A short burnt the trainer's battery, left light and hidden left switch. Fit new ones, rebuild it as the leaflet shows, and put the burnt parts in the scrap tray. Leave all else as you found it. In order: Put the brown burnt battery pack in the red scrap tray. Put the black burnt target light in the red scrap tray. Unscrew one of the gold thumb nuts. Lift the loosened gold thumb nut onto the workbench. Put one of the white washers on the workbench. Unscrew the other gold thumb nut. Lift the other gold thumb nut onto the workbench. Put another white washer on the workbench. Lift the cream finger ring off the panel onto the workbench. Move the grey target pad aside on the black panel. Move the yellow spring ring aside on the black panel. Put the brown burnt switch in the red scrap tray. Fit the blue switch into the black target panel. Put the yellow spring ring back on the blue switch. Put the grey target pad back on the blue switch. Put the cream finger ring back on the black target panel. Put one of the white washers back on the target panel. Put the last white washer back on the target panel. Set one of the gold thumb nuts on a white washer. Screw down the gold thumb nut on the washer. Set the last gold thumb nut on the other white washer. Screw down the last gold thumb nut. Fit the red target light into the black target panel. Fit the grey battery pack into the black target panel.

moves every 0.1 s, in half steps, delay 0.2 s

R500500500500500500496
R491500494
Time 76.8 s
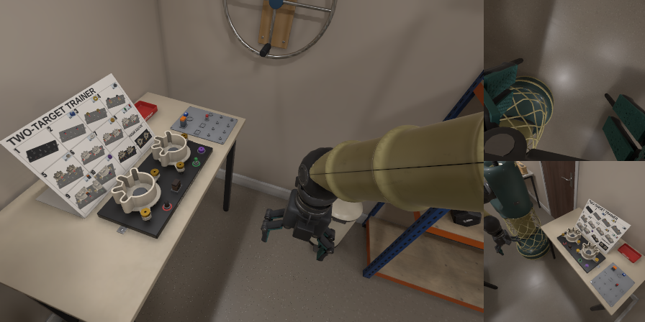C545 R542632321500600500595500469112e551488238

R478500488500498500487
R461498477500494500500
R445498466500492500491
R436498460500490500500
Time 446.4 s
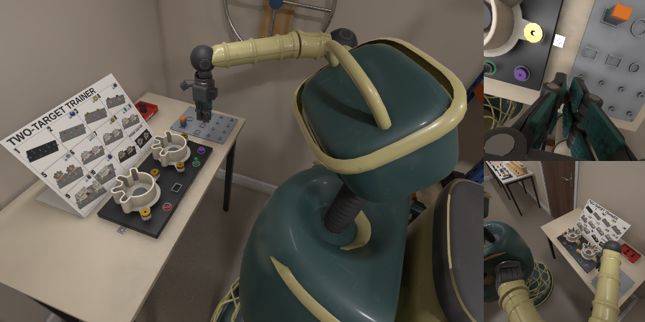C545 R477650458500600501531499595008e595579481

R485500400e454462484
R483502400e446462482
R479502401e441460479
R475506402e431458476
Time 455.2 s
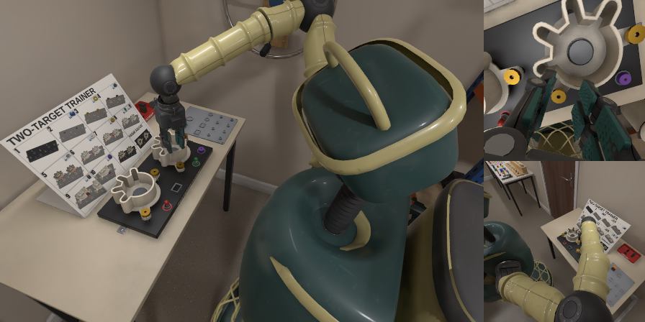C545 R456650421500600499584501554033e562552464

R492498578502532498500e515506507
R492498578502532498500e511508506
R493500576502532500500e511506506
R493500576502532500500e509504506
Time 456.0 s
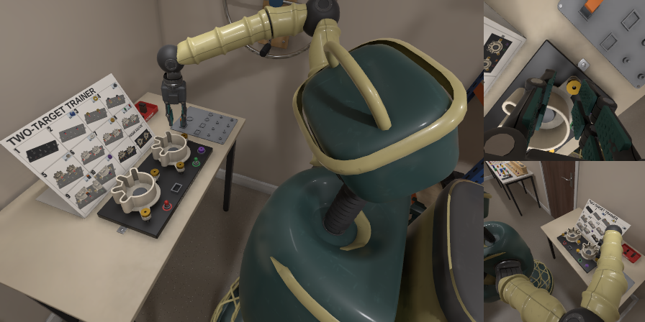C545 R453650454500600500600500508033e566555467

R498520571500528500500e496512509
R498522571502526500500e494512509
R497522564502524500500e492514509
R498526555502522500500e490514508
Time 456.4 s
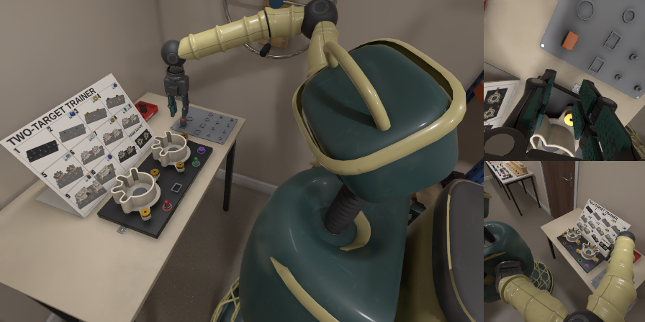C545 R452653471500600499599500485033e566558469

R499528538502514500500e491512506
R500530522502508500500e491512506
R499528508
R500526502
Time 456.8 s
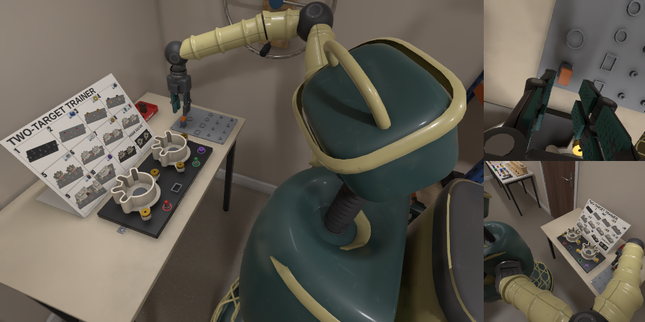C545 R452659483500600499595500470033e564561471

R500520498
R500512498
hold
hold
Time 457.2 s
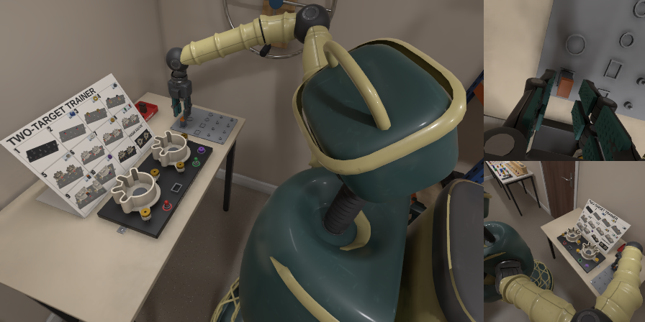C545 R452665484500600500595500468033e563562472

hold
R500504498
R500508500
R500514500
R500518500500500500497
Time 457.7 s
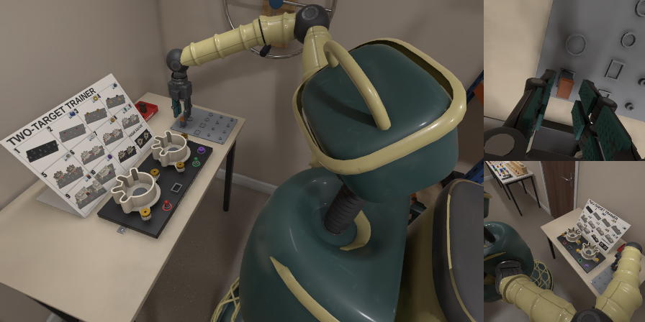C545 R452666484500600500595500469033e562563472

R500520500
R500518500e497512508
R500514500
R500508500
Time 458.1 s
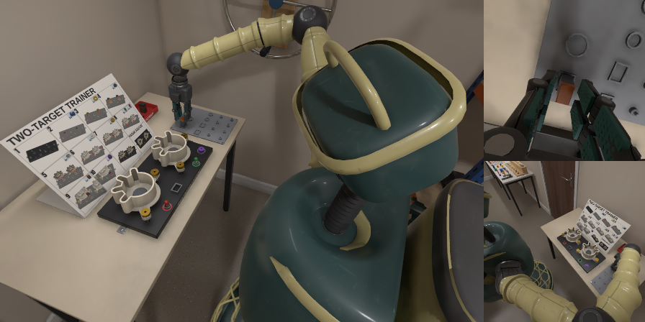C545 R452670485500600500595500469030e561564473

R500502498
hold
hold
hold
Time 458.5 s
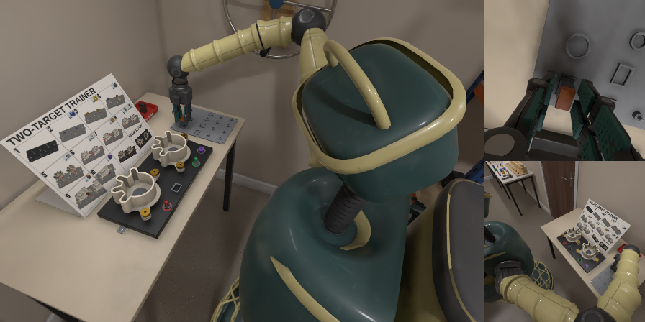C545 R452672485500600500595500469030e561565473

R500500498500500500470
hold
hold
hold
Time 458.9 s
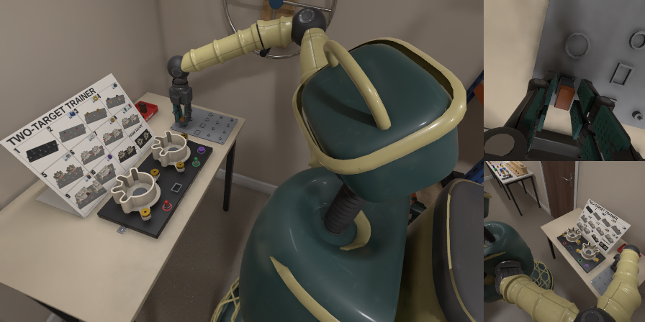C545 R452672485500600500595500469022e561565473

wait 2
R498494500
R498488500
R500480500
R500472498
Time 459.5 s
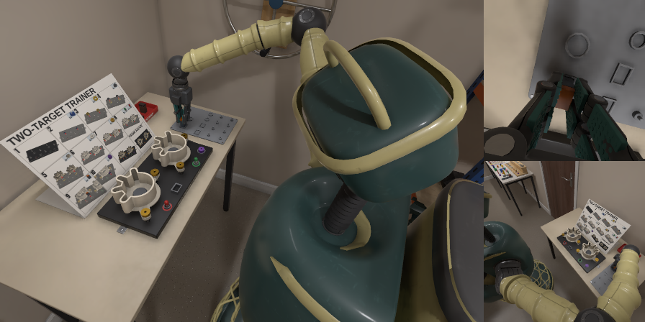C545 R452671485500600500595500469017e561565473

R502454488e514484492
R502438476e519478487
R503432462e518470481
R503436450e514468478
